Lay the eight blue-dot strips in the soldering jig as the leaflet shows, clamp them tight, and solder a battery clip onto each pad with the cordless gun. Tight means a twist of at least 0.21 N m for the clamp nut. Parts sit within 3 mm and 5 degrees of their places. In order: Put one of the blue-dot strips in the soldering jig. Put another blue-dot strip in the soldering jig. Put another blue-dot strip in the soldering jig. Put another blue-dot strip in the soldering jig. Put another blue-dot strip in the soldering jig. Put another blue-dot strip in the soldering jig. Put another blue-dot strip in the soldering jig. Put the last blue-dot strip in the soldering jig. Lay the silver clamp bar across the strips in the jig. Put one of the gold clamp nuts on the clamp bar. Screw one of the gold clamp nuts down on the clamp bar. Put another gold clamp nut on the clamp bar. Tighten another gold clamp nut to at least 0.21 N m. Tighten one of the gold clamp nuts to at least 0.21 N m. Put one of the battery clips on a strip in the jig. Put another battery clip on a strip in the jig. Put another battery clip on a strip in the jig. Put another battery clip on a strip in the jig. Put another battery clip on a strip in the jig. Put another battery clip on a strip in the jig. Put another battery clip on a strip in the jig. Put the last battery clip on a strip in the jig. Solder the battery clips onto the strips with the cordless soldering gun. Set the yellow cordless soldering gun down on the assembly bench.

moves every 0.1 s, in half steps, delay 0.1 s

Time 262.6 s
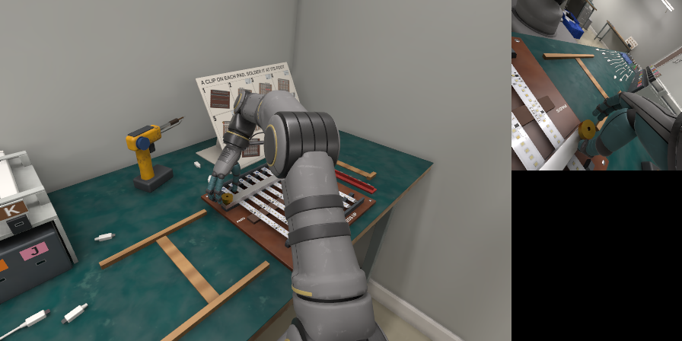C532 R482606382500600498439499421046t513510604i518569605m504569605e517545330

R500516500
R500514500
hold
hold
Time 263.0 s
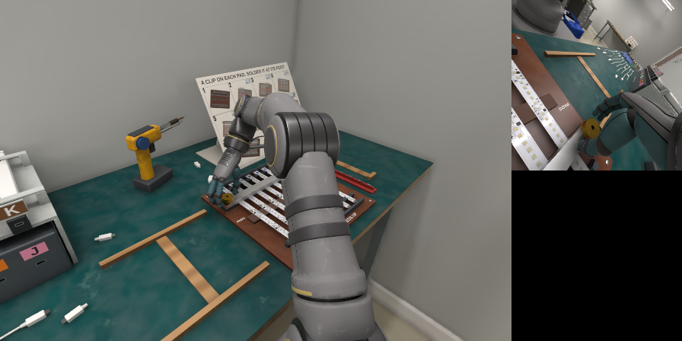C532 R482609382501600498439499421046t513510604i518569605m504569605e517545330

hold
hold
Rt500505500i500495500m500495500
hold
Rt500505500i500495500m500495500
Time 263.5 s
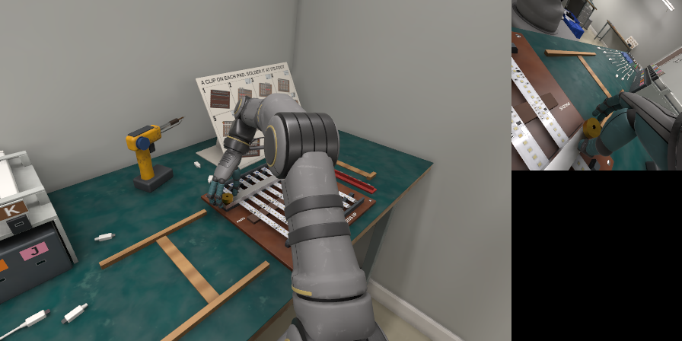C532 R482609382501600498439499421040t513513604i518565606m504566605e517545330

Rt500504500i500494500m500495500
Rt500504500i500494500m500495500
Rt500504500i500494500m500495500
Rt500504500i500494500m500495500
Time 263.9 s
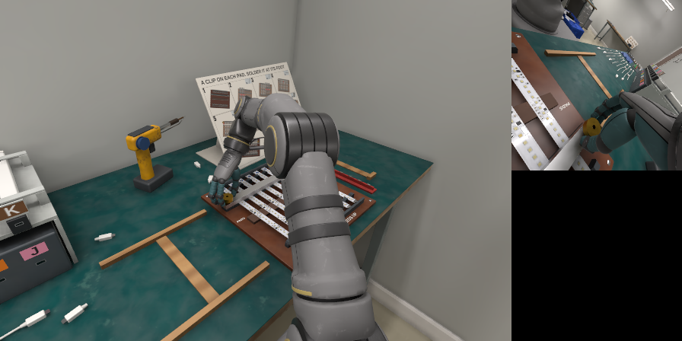C532 R482609382501600498439499421029t513517604i518559606m504560605e517545330

Rt500504500i500494500m500495500
Rt500504500i500498500m500495500
Rt500499500i500500499m500495500
Rt500501500i500497499m500499500
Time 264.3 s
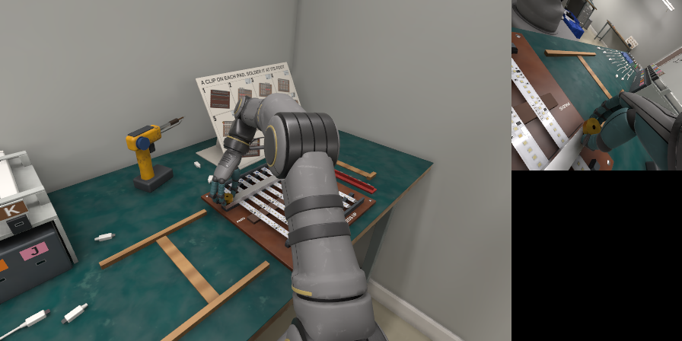C532 R482609382500600498439499421025t513518605i518557606m504555606e517545330

Rt501515496i499488496m500496498
R501500502t502526491i499481494m500493496
Rt502528490i499481493m500492496
Ri499481493
Rt503529489i499479492m500490496
Rt503532486i499477490m501489495
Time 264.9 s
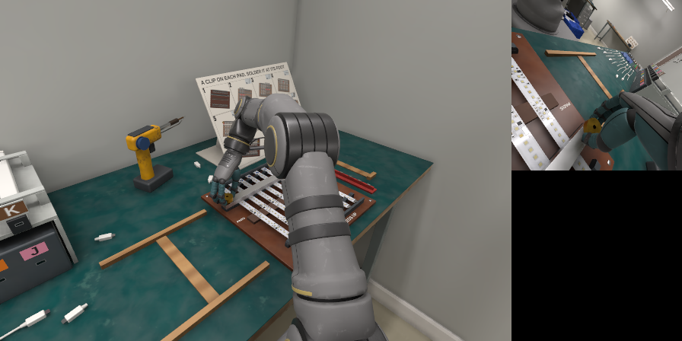C532 R482609382501600498439499421021t513521604i518555605m503555605e517545330

R499498502500508500500t504534484i499475489m501488495
R499498502500520500500
R499498502500532500500
R499498502500540500500t503534484
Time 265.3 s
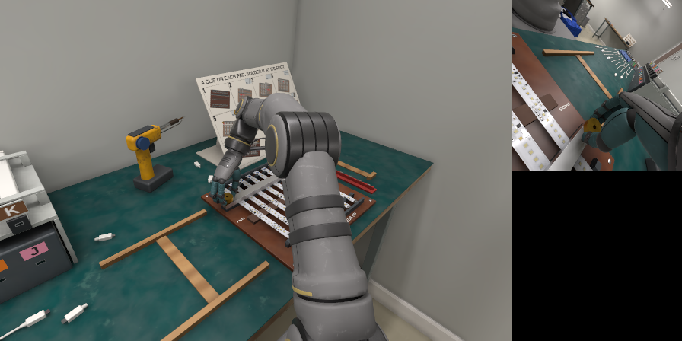C532 R482609382501600498434499425020t514522604i517555605m504555605e517544329

R498498501500544500500
R500498500500546500500
R500498500500546500500
R501498502500546500500
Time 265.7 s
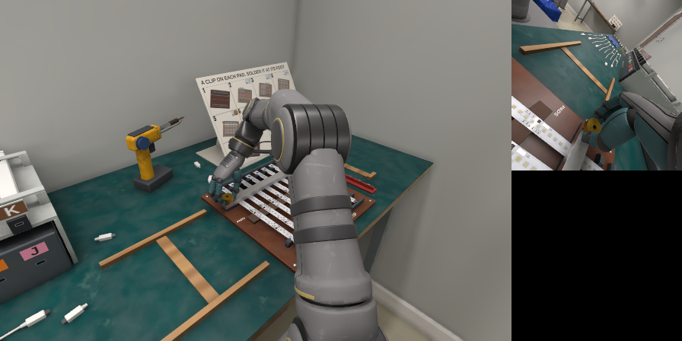C532 R483609383500600498420499440020t514522604i517555605m504555605e519541326

R499498502500546500500
R501498502500546500500
R501498502500546500500
R501498502500546500500
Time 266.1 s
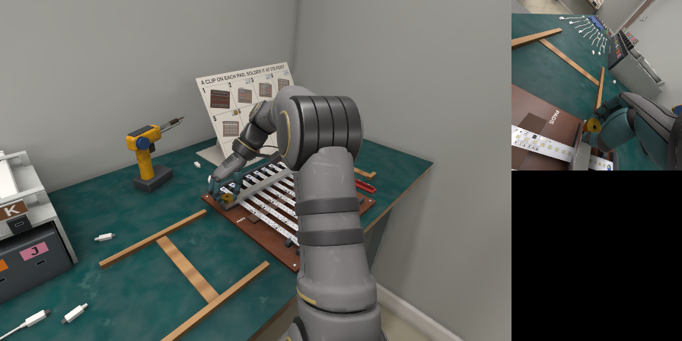C532 R483609384500600497407499464020t513522604i517555605m504555605e520536321

R501498502500546500500
R501498502500546500500
R501498502500544500500
R501498502502544499500
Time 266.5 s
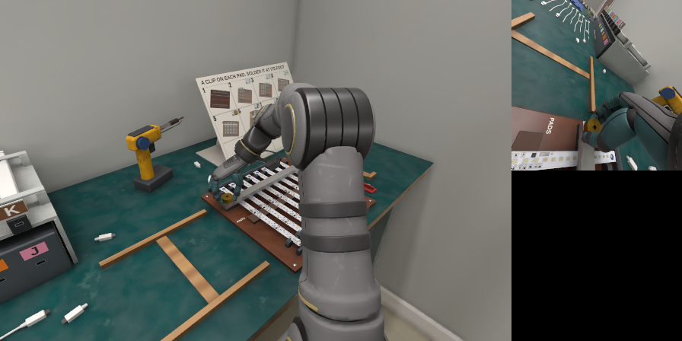C532 R483609384499600498401499487020t513522604i517555605m504555605e521532316

R501498502502544499500
R501498502502546499500
R501498502500546500500
R501498502500546500500t502534484
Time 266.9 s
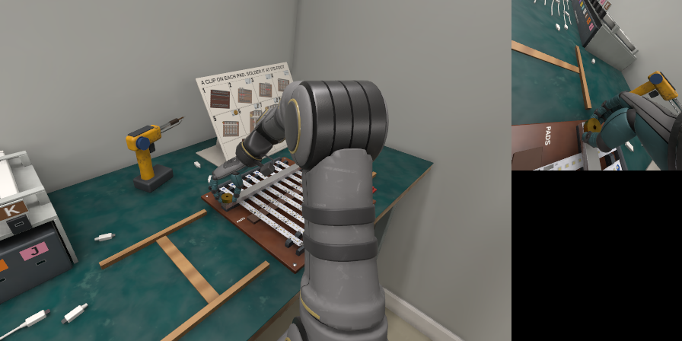C532 R484609385499600499401499511020t513522604i517555605m504555605e521529311

R502498501500544500500
R502498501500544500500
R502498501500546500500
R502498501500546500500
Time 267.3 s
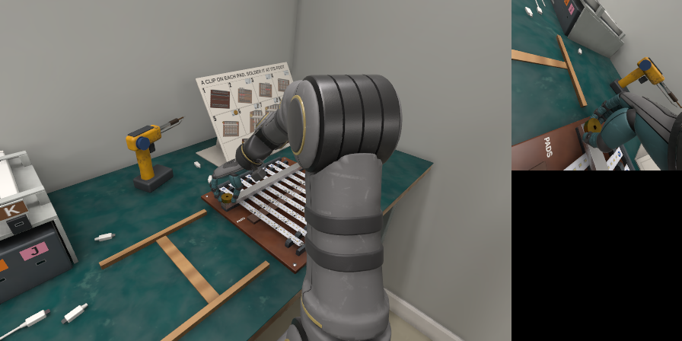C532 R485609385498600499406499534020t512522604i517555605m504555605e521527305

R502498501500546500500
R502498501500546500500
R503498503500544500500
R503498503500544500500
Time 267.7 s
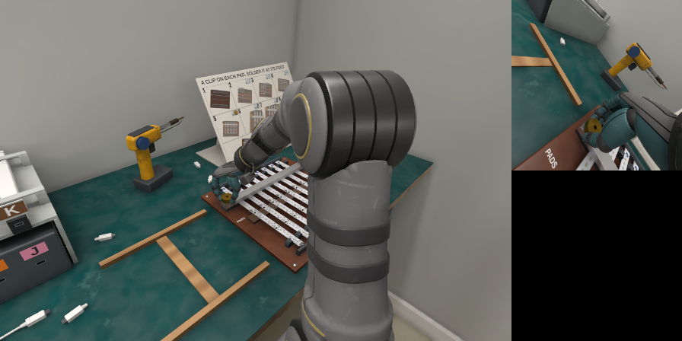C532 R485609385498600499417498556020t512522604i517555605m504556605e521525301

R502498501500544500500
R502498501500546500500
R502498501499546498500
R504500501499546498500
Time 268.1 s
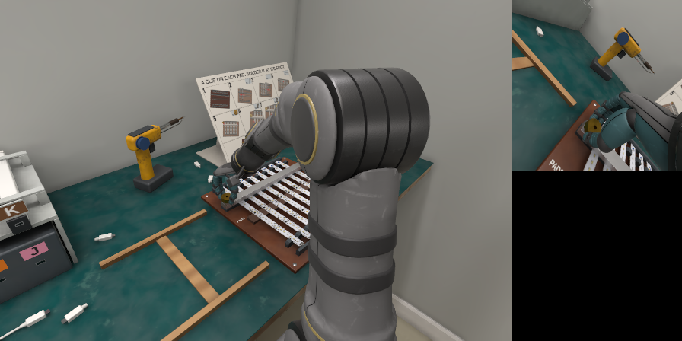C532 R486609385497600500433498574020t512522604i517555605m504556605e520524297

R504500501499546498500
R504500501500546500500
R504498501500546500500
R504498501500544500500t504533485m500486494
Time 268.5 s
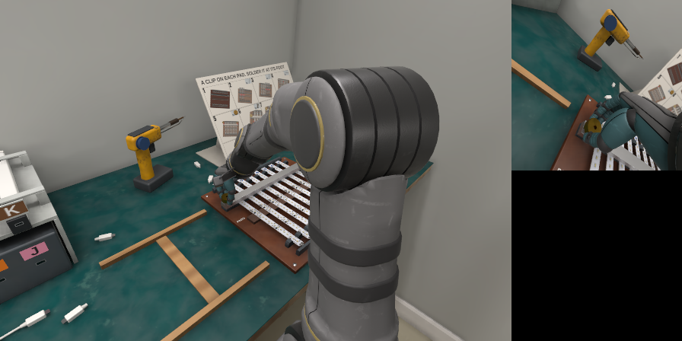C532 R487609385497600500452499588020t512523604i517555605m504556605e520524294

R504500501499544498500
R504500501499544498500
R504500501499546498500
R504498499500546500500
